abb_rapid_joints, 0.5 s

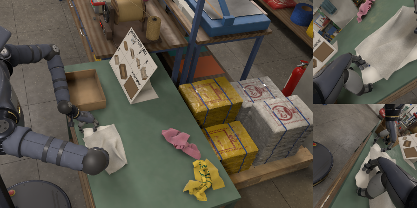R joints 87 34 -142 99 -26 10 87, 404 -121 855, 0 0 -100, -1 100 0, 50, tips 15 14 125, 24 80 125, 6 80 125, -10 40 66, -22 39 59. L joints 62 35 -114 112 9 -69 103, 428 100 855, 2 0 -100, -100 9 -2, 48, tips 15 -15 124, 24 -79 125, 6 -78 125, -10 -40 66, -22 -39 59. Torso joints 828. Base. Camera 226 -1037 2270, 33 62 -72, 93 -36 11
T_ROB_R: MoveAbsJ [86.8,34.1,-141.8,98.6,-26.5,10.3,87.4], vmax, fine, tool0;
T_ROB_R: g_MoveTo 50.4;
T_ROB_R: Set_thumb [14.7,14.3,124.7];
T_ROB_R: Set_index [24.0,79.7,125.0];
T_ROB_R: Set_middle [6.4,79.7,125.0];
T_ROB_R: Set_ring [-9.7,40.3,66.1];
T_ROB_R: Set_little [-21.5,39.3,59.2];
T_ROB_L: MoveAbsJ [61.6,35.3,-113.6,112.1,8.8,-68.7,102.5], vmax, fine, tool0;
T_ROB_L: g_MoveTo 48.2;
T_ROB_L: Set_thumb [14.9,-15.2,124.0];
T_ROB_L: Set_index [23.6,-78.7,125.2];
T_ROB_L: Set_middle [6.2,-78.1,125.2];
T_ROB_L: Set_ring [-9.7,-39.9,65.8];
T_ROB_L: Set_little [-21.6,-39.2,59.4];
Set_torso [827.6];
Set_base [0.0,0.0,0.0];

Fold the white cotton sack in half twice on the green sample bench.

T_ROB_R: MoveAbsJ [86.4,33.9,-141.7,98.0,-26.5,10.5,87.4], vmax, fine, tool0;
T_ROB_R: g_MoveTo 40.7;
T_ROB_R: Set_thumb [14.8,19.2,124.7];
T_ROB_R: Set_index [24.1,74.5,125.1];
T_ROB_R: Set_middle [6.4,74.1,125.0];
T_ROB_R: Set_ring [-9.8,40.4,66.4];
T_ROB_R: Set_little [-21.4,39.3,59.3];
T_ROB_L: MoveAbsJ [61.3,35.2,-113.7,111.5,8.9,-68.2,102.5], vmax, fine, tool0;
T_ROB_L: g_MoveTo 27.4;
T_ROB_L: Set_thumb [14.9,-20.1,124.0];
T_ROB_L: Set_index [23.6,-72.8,125.3];
T_ROB_L: Set_middle [6.2,-73.1,125.2];
T_ROB_L: Set_ring [-9.9,-40.3,65.9];
T_ROB_L: Set_little [-21.3,-39.3,59.9];
